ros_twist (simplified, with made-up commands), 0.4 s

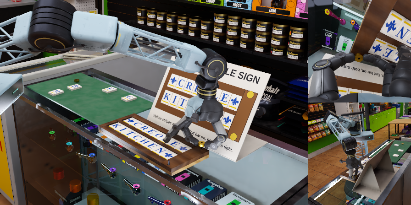R 878 -72 40, -4 1 -100, -91 40 4, 20, tips 0 -24 158, 30 111 168, 0 19 161, -30 110 167. Camera 817 -1238 678, -7 92 -39, 100 8 1

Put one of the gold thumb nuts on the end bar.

twist: {linear: {x: 0.000, y: 0.000, z: -0.009}, angular: {x: 0.00, y: 0.00, z: 0.00}}
gripper: {position: 0.005}
thumb: {thumb_x: 0.000, thumb_y: -0.003, thumb_z: 0.000}
index: {index_x: 0.000, index_y: 0.000, index_z: 0.000}
middle: {middle_x: 0.000, middle_y: -0.003, middle_z: -0.002}
ring: {ring_x: 0.000, ring_y: 0.000, ring_z: 0.000}
